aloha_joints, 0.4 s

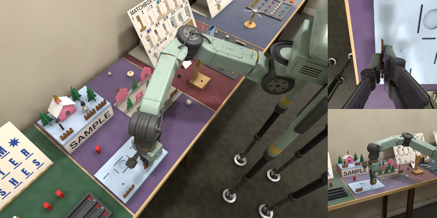R joints -11 106 -92 90 -74 88 22, 528 460 79, 0 0 -100, 98 -21 0, 2. Torso joints 614. Base. Camera 350 707 827, 25 -52 -82, -90 -44 0
[-0.191, 1.852, -1.610, 1.572, -1.290, 1.538, 0.392, 0.02, 0.614, 0.000, 0.000, 0.000]

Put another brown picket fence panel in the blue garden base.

[-0.190, 1.826, -1.636, 1.590, -1.317, 1.505, 0.402, 0.00, 0.614, 0.000, 0.000, 0.000]
